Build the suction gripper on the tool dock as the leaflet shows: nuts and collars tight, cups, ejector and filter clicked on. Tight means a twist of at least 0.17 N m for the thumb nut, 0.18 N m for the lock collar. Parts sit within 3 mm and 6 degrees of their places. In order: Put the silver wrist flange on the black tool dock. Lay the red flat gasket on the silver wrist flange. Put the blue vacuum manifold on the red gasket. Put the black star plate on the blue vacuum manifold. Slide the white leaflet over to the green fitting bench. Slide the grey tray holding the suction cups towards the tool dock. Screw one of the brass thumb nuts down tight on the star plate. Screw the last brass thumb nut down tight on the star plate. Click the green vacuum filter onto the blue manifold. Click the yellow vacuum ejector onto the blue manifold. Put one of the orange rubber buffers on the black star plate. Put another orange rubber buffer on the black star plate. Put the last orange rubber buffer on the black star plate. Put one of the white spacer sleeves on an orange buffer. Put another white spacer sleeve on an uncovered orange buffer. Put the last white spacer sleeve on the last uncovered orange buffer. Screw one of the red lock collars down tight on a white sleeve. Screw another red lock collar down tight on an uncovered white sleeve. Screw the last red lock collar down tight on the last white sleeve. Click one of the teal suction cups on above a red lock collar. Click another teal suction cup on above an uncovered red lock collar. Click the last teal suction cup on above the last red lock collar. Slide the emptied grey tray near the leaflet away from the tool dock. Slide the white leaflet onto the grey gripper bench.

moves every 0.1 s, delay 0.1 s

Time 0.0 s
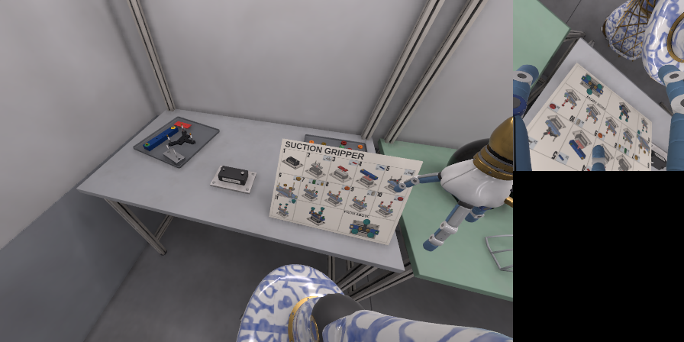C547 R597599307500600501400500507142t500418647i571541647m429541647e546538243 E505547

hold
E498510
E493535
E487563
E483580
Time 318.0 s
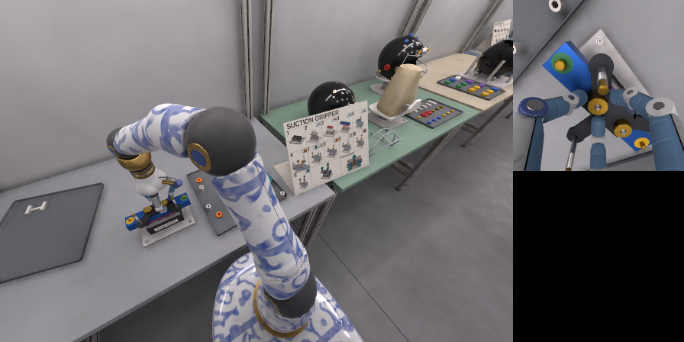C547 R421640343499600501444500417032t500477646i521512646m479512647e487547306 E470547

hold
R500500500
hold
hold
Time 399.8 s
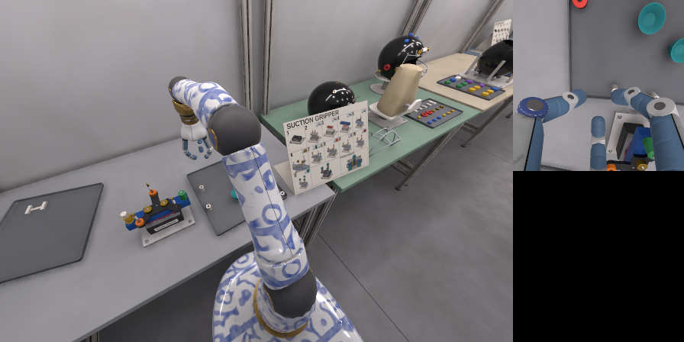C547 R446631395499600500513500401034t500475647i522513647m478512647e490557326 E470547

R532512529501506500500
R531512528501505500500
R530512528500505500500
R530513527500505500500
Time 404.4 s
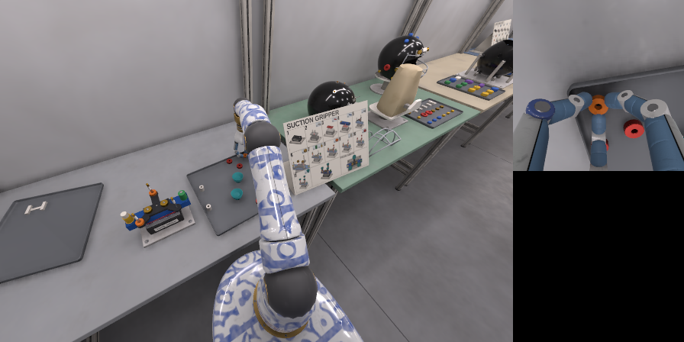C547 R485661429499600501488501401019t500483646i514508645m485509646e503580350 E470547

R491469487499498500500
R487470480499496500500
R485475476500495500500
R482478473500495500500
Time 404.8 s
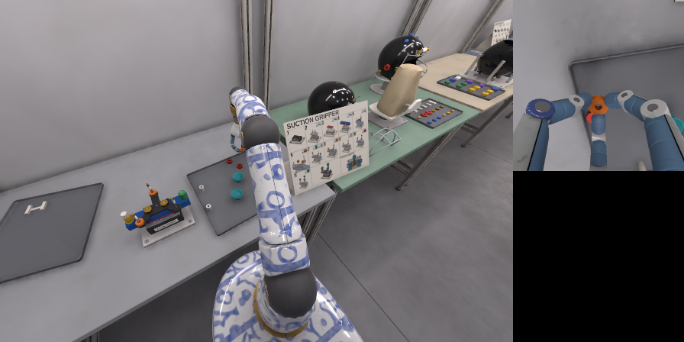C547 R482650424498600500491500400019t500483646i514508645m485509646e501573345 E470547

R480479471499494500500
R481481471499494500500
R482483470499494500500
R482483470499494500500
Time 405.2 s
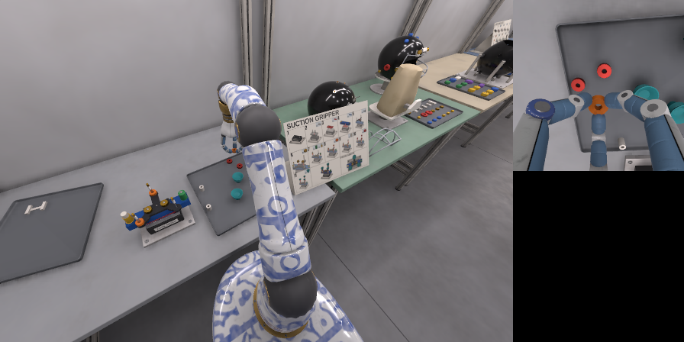C547 R473641412498600501499501400018t500483646i514508645m485509646e500561335 E470547

R482482470499494500500
R481483469500494500500
R481486470500494500500
R480487469499493500500
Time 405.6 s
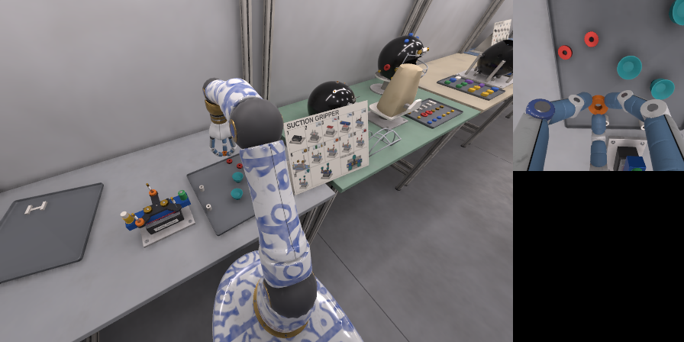C547 R464632396498600501510501400018t500483646i514508645m485509646e499551322 E470547

R480489469499494500500m507493496
R480488467499494500500
R481488467499493500500
R482490468499494500500
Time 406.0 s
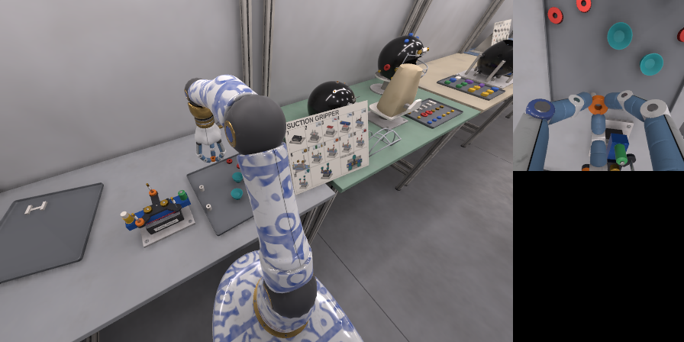C547 R456628384498600501518501402018t500483646i514508645m484509646e499547316 E470547

R481493467499494500500
R481494467500494500500
R481494467500494500500
R481495467499494500500
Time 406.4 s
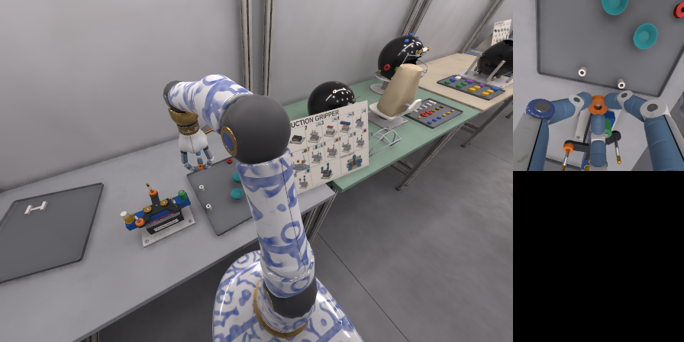C547 R448624370498600500527501404018t500483646i514508645m484509646e499544307 E470547

R481497467499494500500
R481498467499494500500
R481498465499494500500
R480498465500494500500
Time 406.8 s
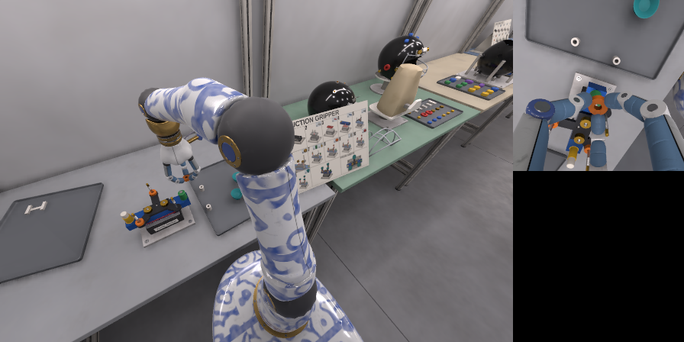C547 R440623355499600500536500407018t500483646i514508645m484509646e499541301 E470547

R481499466500495500500
R486503477499497500500
R492508488499498500500i494495497m508493496
R496507495
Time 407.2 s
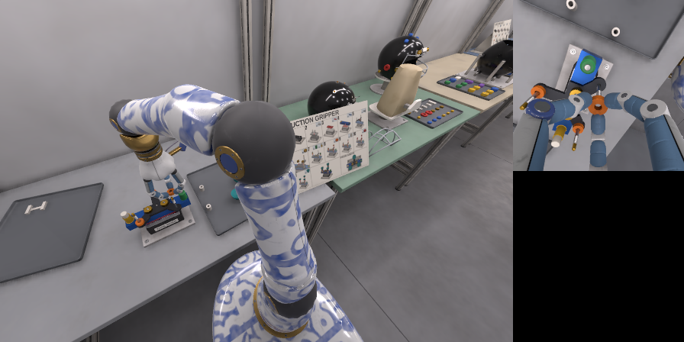C547 R432623342499600500543500410018t500483646i514508645m484509646e498541297 E470547

hold
hold
hold
hold
R501500501
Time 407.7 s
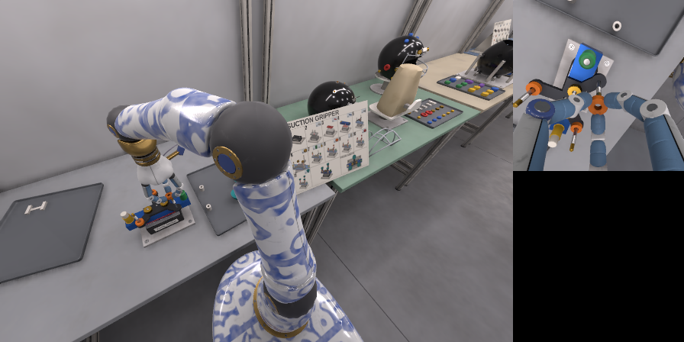C547 R431625340499600499544500410018t500483646i514508645m484509646e498541297 E470547

R502500502
R502501502
R501502501
hold
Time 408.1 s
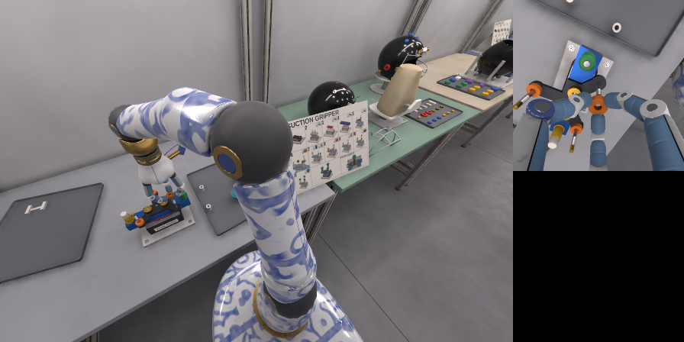C547 R432625341499600499544500410018t500483646i514508645m484509646e498541297 E470547

hold
hold
R500502499
R500503500
R500504500
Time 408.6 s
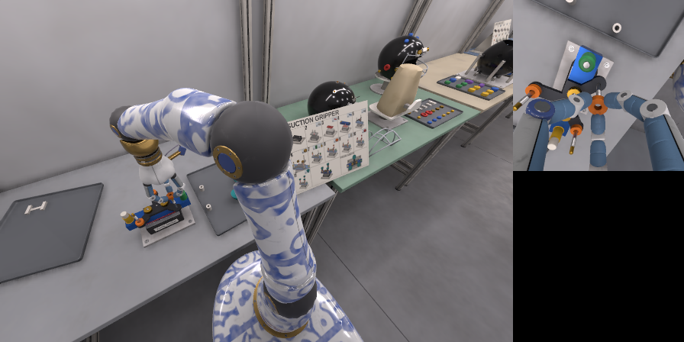C547 R432626341499600499543500410018t500483646i514508645m484509646e498541297 E470547

R501504500
R501504500
R500505500t500508497i494497497m508494496
R500506500
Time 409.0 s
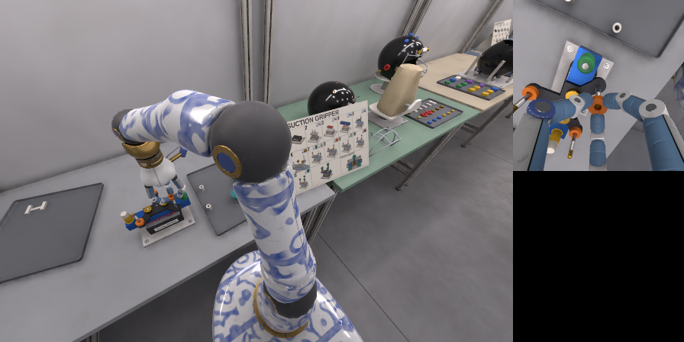C547 R432628341499600499544500410016t500484646i513507645m485507645e497541298 E470547

R500507501
R500507501i495497498
R500507500t500506497i496497498m507494496
R500508500t500505498i497497499m506495497
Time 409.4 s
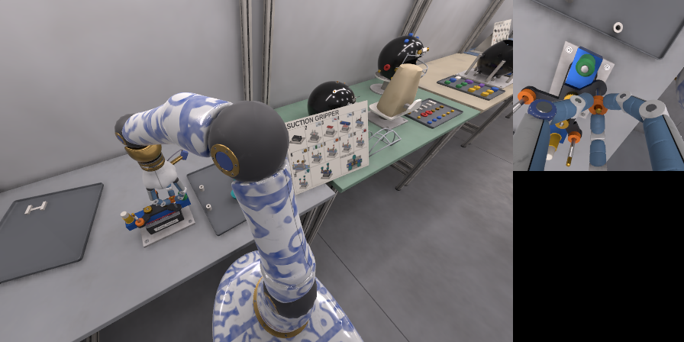C547 R432631341499600499543500410015t500485646i513508645m485508646e497541299 E470547

R500507500t500504498i498498499m505496497
R500507500m505496498
R500506500t500503498i499498499m504496498
R500504500t499504498i499499499
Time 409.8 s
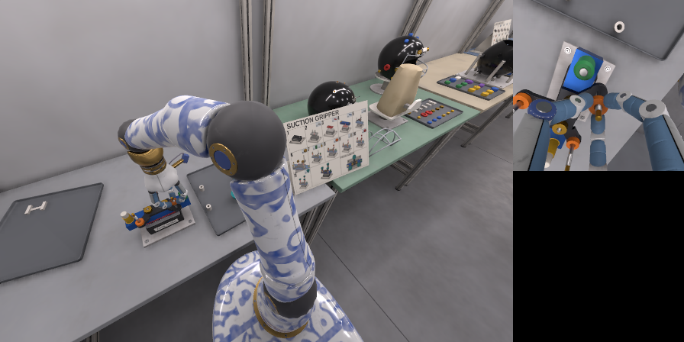C547 R432634341499600499544500410016t500484646i513508645m485508646e496542299 E470547

Rm505496497
Rt499505498i496497498m507495497
Rt499506497i495496497m508494496
R500500500t499507497i493496497m509493496
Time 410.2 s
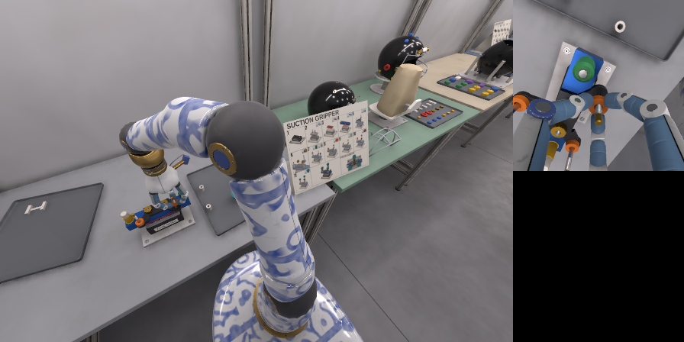C547 R432635341499600499544500410017t500484646i514508645m485508646e496542300 E470547

R500503500t499507497i494496497
R500505500t499507497i494497497
R500505500t499506498i495497498m507494496
R500503500t500504498i497498498m505496497
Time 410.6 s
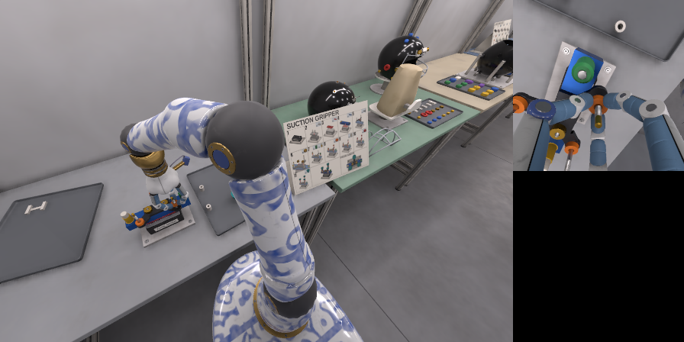C547 R432636341499600499544500410016t500484646i513507645m485508646e496542300 E470547

R500501500t500501499i499499499m502499499
Rt500499500i501500500m499500500
Rt500499500i501501500m499501500
Rt500498500i502501500m498501500
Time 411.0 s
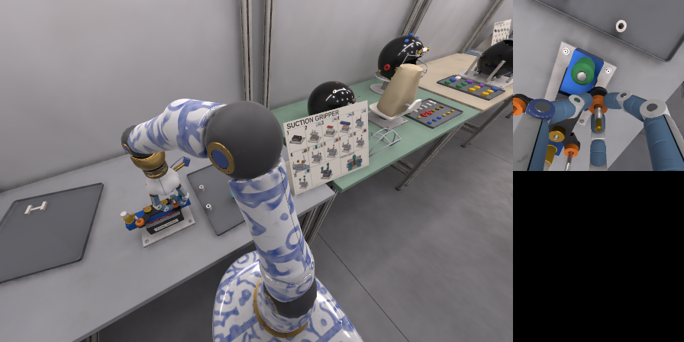C547 R432637341499600499544500410018t500483646i514507645m484508646e495542300 E470547

R500500500t500498500i502501500m498501500
Rt500497500i502501500m498501500
Rt500497500i502502501m498501500
Rt500497500i503502501m498501500
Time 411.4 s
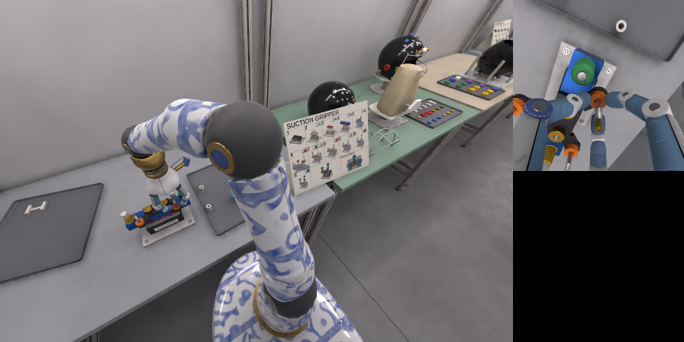C547 R432637341499600499544500410022t500481646i516509645m482510646e495542300 E470547

Rm498501500
Rm499501500
Rt500499501i502501501
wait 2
R500490501
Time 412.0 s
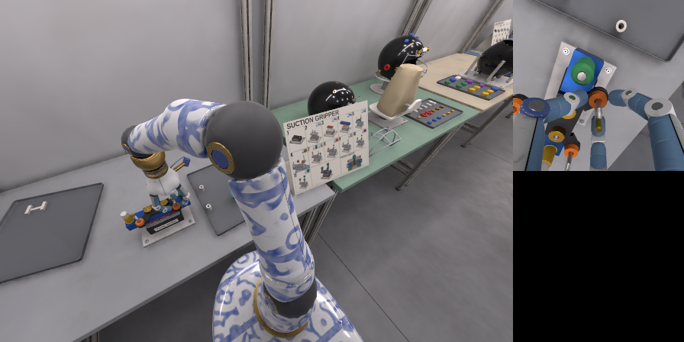C547 R432637341499600499544500410029t500477647i520511646m480511646e495542300 E470547

R501479501
R504470502
R508468504500501500500
R518480510500502500500
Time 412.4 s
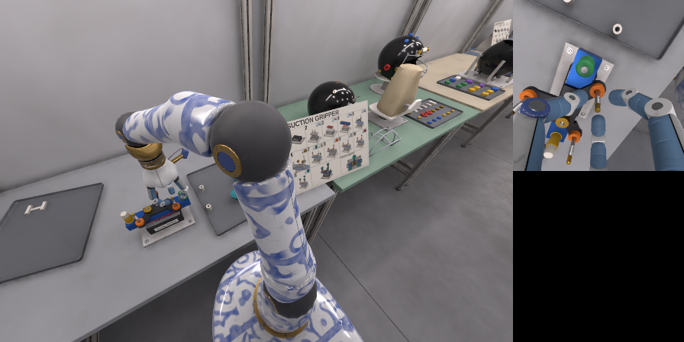C547 R433627342498600500543500410029t500477647i520511647m480511646e498541298 E470547

R528496517500503500500t500501500i499500500
R532507520500503500500m501500500
R532513519500503499500
R525522515500503499500
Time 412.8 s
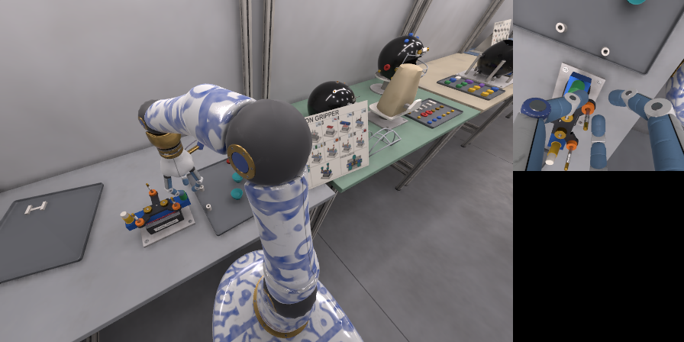C547 R445626349498600500539500408028t500478647i519511647m481511646e502539296 E470547

R518530512500503500500
R511536508500502500500
R506539505501502500500
R502540502e488506513
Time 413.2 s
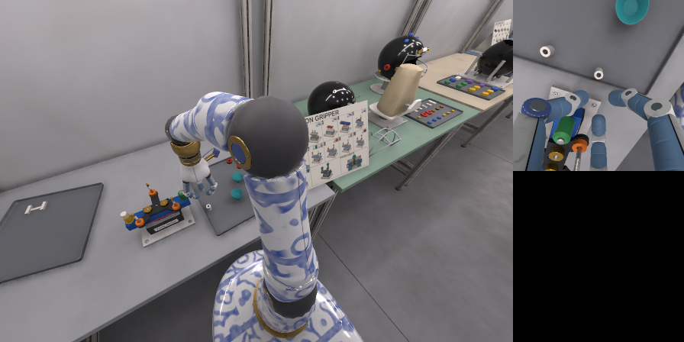C547 R452640353498600499536500407028t500478647i519511646m481511646e503540299 E470547

R500539501
R500529500
R501518500500500500500
R501508499
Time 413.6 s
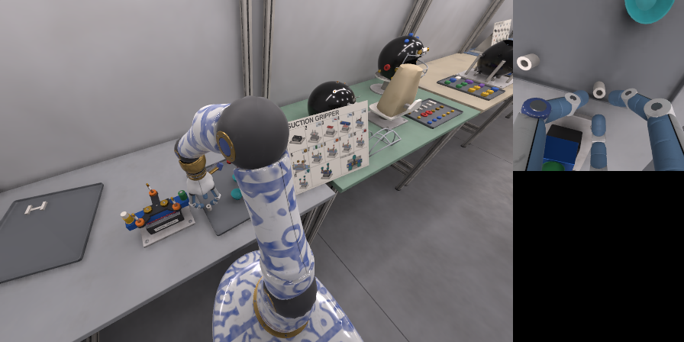C547 R452655354499600499535500406028t500478647i519511646m481511646e498543305 E470547

R500502500
R500500500
hold
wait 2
R501503500
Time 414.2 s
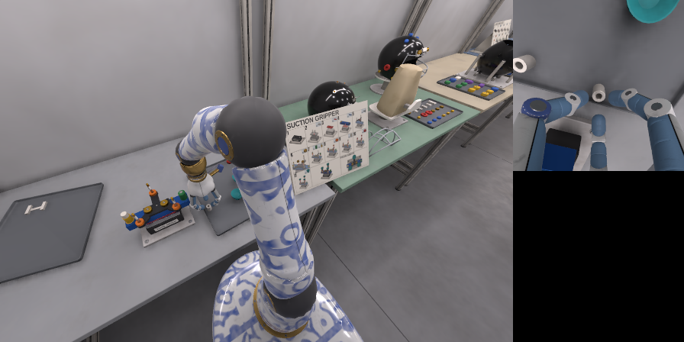C547 R452656354498600500535500406028t500478647i519511646m481511646e497544306 E470547

R501507500
R501511501
R501513501
R501511500
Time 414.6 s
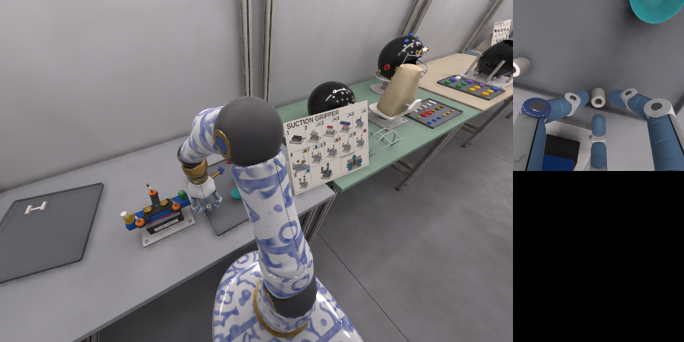C547 R452660354499600499535500406028t500478647i519511646m481511646e496544308 E470547

R500507499
R500503499
hold
hold
R500501501m499500501
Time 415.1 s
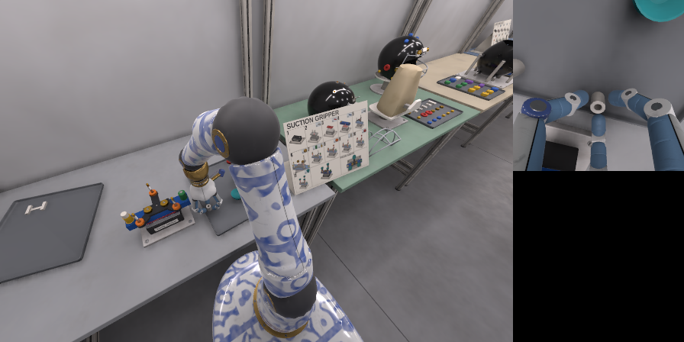C547 R452662354498600499535500407027t500478647i519511646m482511646e495545309 E470547

Rt500502500i498499500m500500501
R500502501t500504499i496498499m502498500
Rt500507497i492495496m506496497
Rt500509496i490494495m509494496
Ri492495496m509494496
R500499500
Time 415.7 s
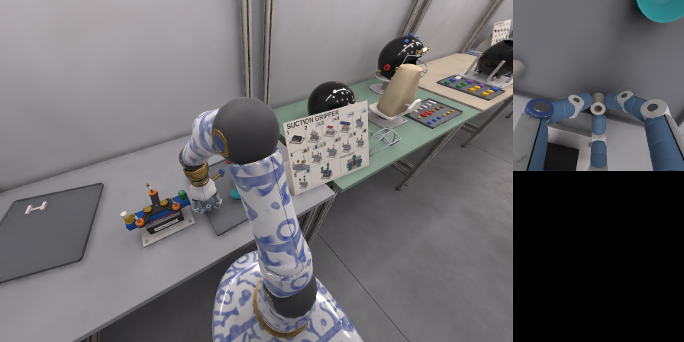C547 R452663354498600499535500406015t500484645i513507644m486508644e495546310 E470547

hold
Ri494497498
Rm505497498
hold
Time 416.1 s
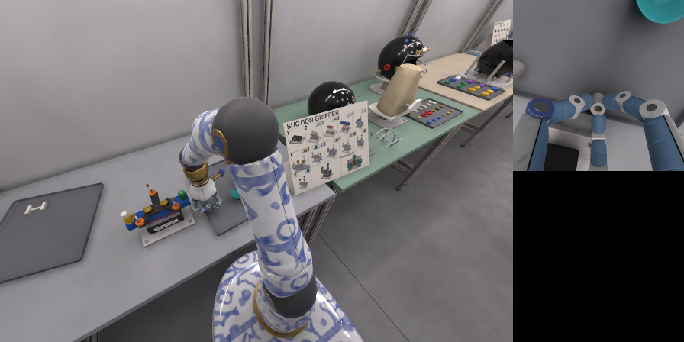C547 R452663354498600500535500406014t500485645i512507644m487508644e495546310 E470547

hold
hold
R500498500m506497497
hold
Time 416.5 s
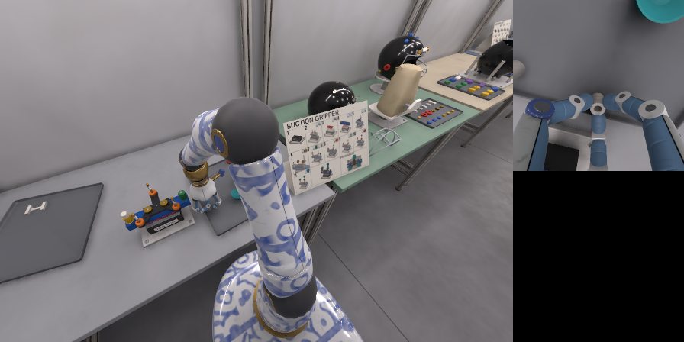C547 R452663354499600500535500406014t500485645i512507644m487508644e495545309 E470547

R501497500
R501496500
R501494500
R500487500
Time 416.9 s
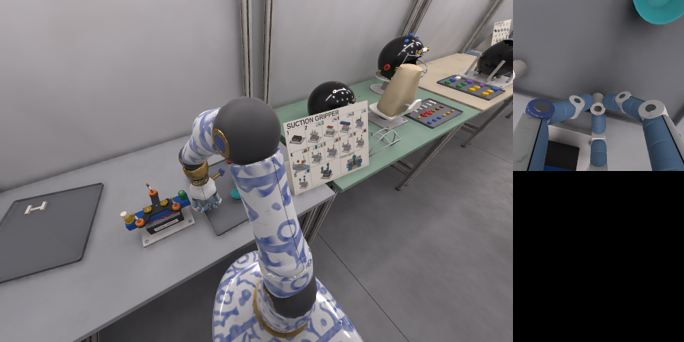C547 R452661354498600500535500406014t500485645i512507644m487508644e496545309 E470547

R500479500
R500470500
R499464499500499500500i495496497
R498463498
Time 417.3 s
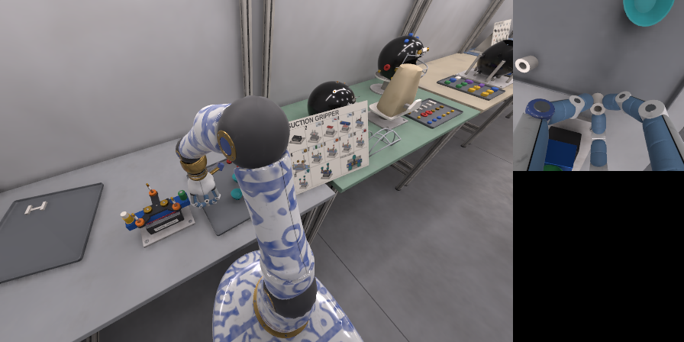C547 R452650354498600500536500407014t500485645i512507644m487508644e500542303 E470547

R497463497500498500500
R494462495i494497497
R491463493499498499500
R487466491499498499500
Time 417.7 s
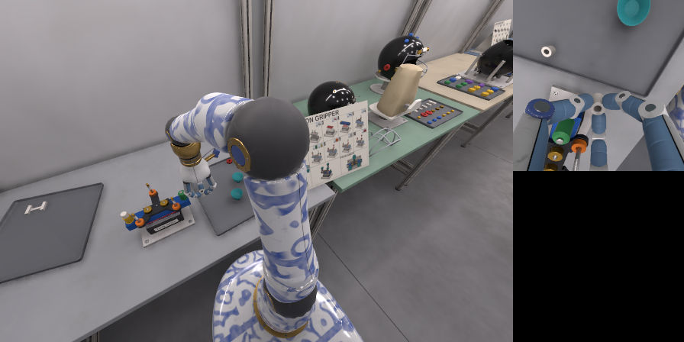C547 R451636353498600500538501407014t500485645i512506644m487508644e503540297 E470547

R483469489499498500500
R477476486500497500500
R471485484500497500500
R468491482499498500500
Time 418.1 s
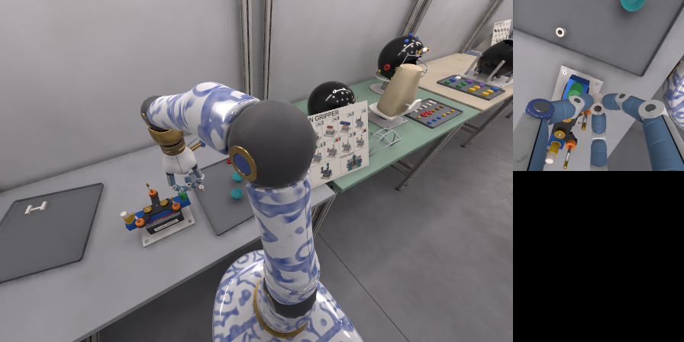C547 R442622347498600500541501409014t500485645i512507644m487508644e502539295 E470547

R468494480499498500500m505496498
R468497479
R466500479
R465502480
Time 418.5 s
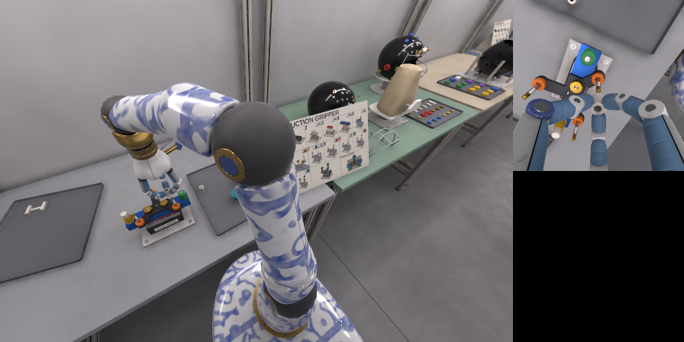C547 R429620339499600499543500410014t500485645i512507644m487508645e497541296 E470547

R467503481
R468504480
R470505481
R476505486
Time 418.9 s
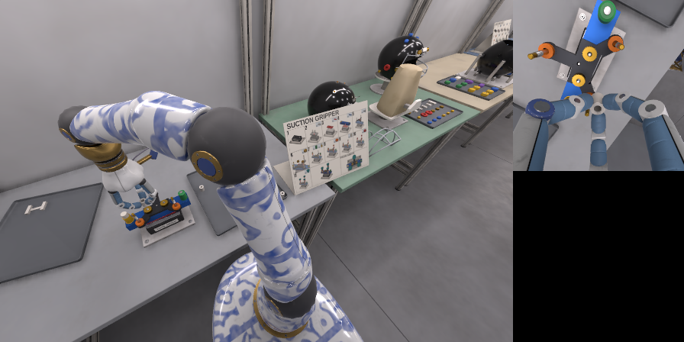C547 R415621330499600499543500410014t500485645i512507644m487508645e489544299 E470547

R485504492
R493502496
hold
hold
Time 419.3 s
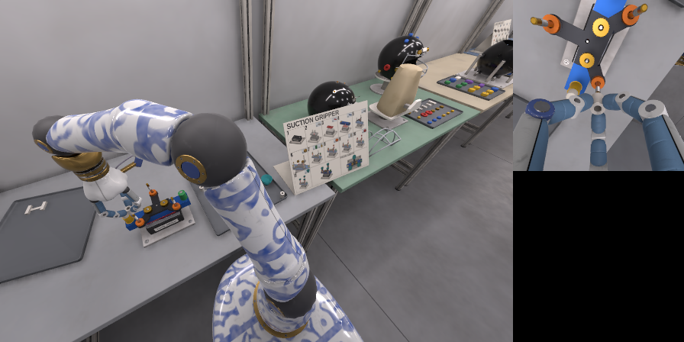C547 R407623326499600499543500410013t500485645i512507644m487508645e484546300 E470547

hold
R500502500t500504499m505496497
R500503500
R500504501
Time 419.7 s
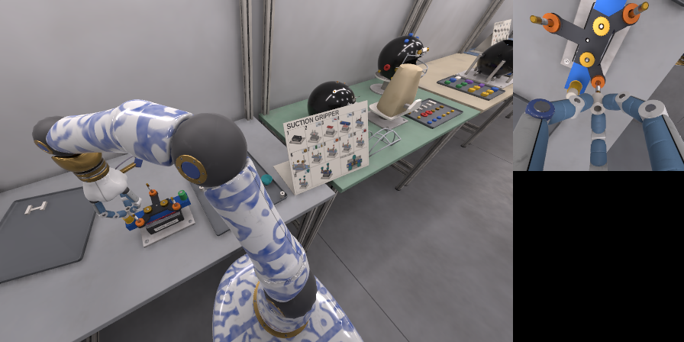C547 R407623326498600499543500410014t500484645i512507644m487507645e484546301 E470547

R500505501
R500505500
R501505500t500506498i495496497m506496497
R501505500
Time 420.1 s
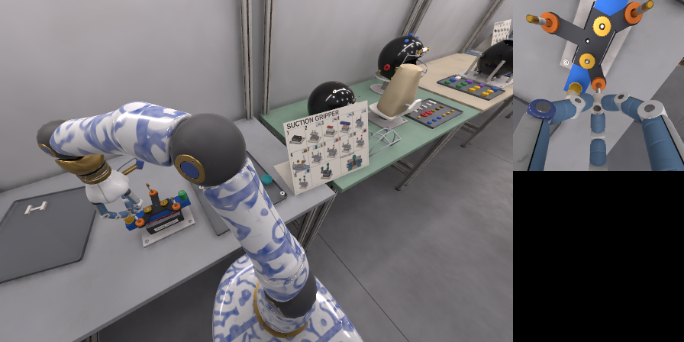C547 R407625326499600499543500410011t500485645i511506644m488506644e484547301 E470547

R500505500
R500507500t500505498i495497498
R500508500
R500507500
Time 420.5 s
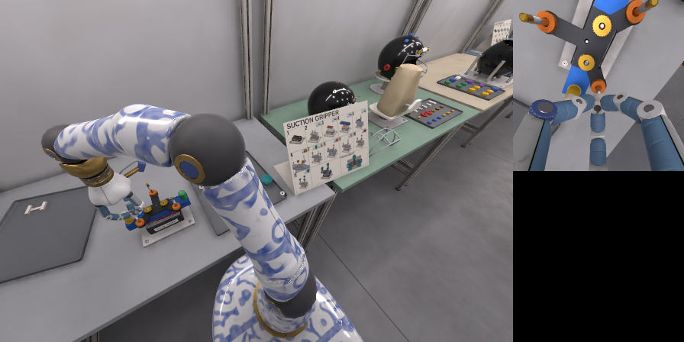C547 R407628326499600499544500410008t500487645i510505643m489505643e483547301 E470547

R500506500t500505498i494497498m506497498
R500505500
R500504500t500506497i494497497m507496497
R500503500
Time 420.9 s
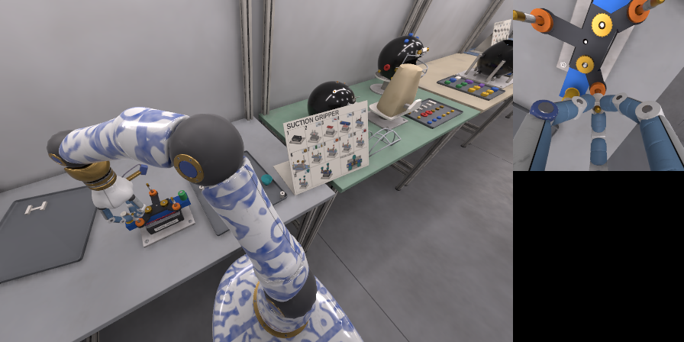C547 R407631326499600499543500410008t500487645i509505644m490507644e483547302 E470547

Rt500507497
hold
Rm507495496
hold
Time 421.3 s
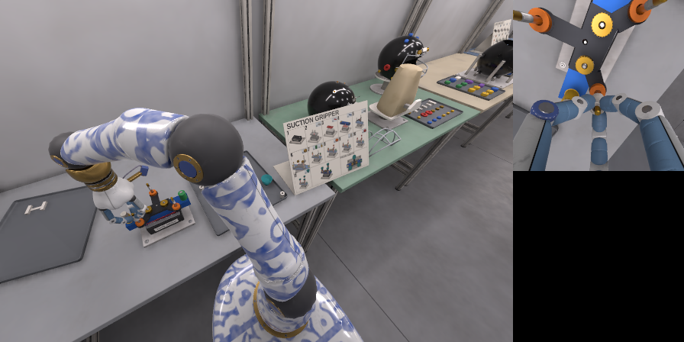C547 R407631326499600499543500410007t500488645i509505644m490507645e483547302 E470547

hold
Rt500506498i495497498m506495497
Rt500505498
hold
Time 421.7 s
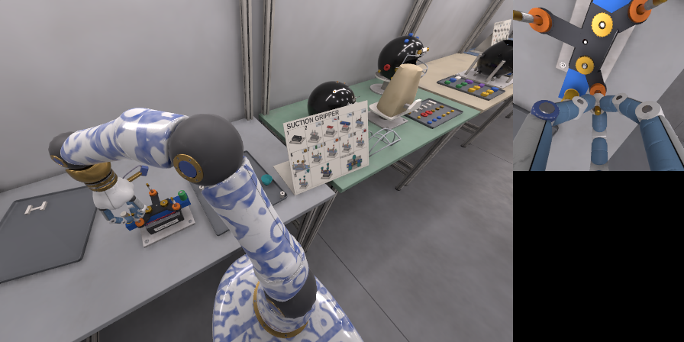C547 R407631326498600499543500410007t500488646i509505644m490507645e483547302 E470547

Ri496498499m505496498
Rt500503499i498499500m503498499
Rt500502499i499500500m502499499
Rt500501500i500501500m502499499
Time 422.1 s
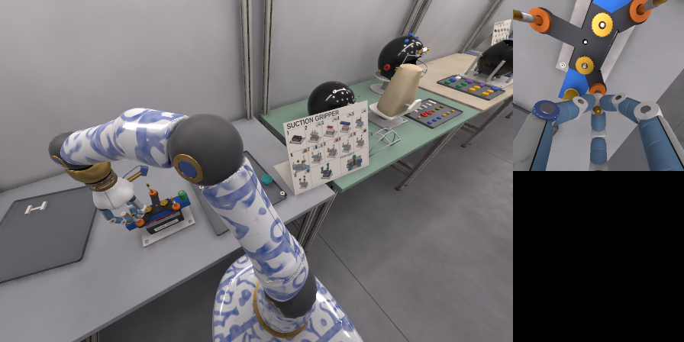C547 R407631326498600499543500410008t500488646i509505645m489507646e483547302 E470547

Rm501499500
Ri501501500m500499500
R500501500
R500502500t500500501i501500501m500499500
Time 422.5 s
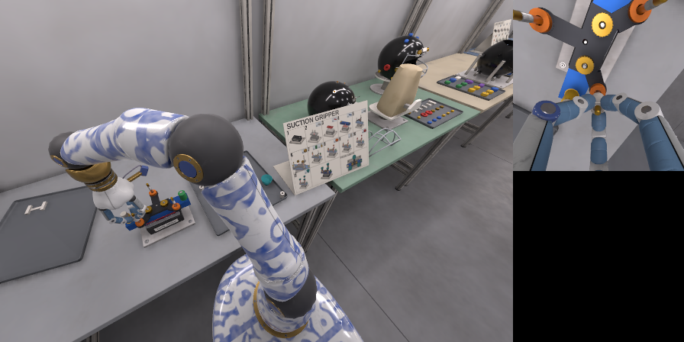C547 R407631326498600499543500410009t500488646i510506645m489507646e483547302 E470547

R500503500t500499500
Rt500500499i499500500m501500500
Rt500499499i500500499m499501500
Rt500499500i501501499
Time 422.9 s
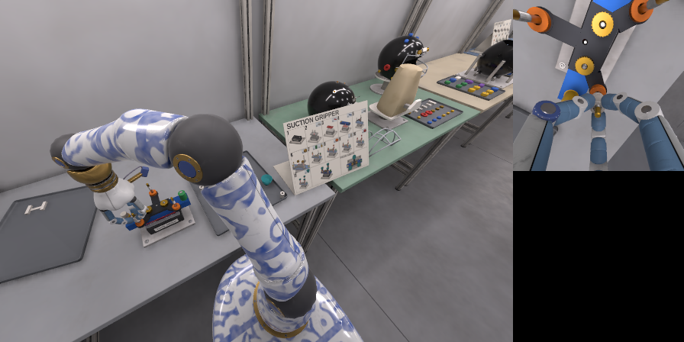C547 R407632326498600499543500410010t500487646i510506646m488507646e482547302 E470547

Rt500497501i502501500m497501500
Rt500496500i503502500m497502500
Rt500493500i507504501m494503500
Rt500494500
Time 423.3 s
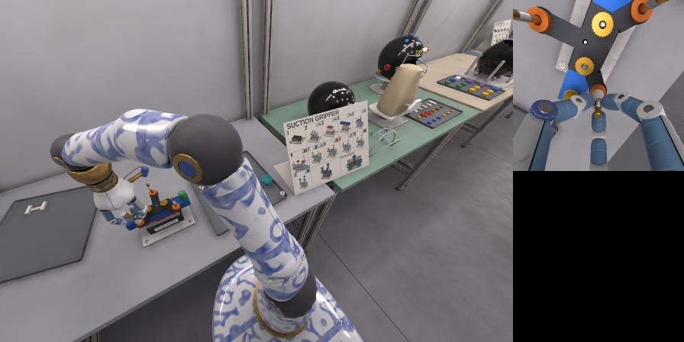C547 R407632326498600499543500410016t500484646i512507645m486509646e482547302 E470547

Ri505503501
hold
Ri502501500
hold
Ri501500500
hold
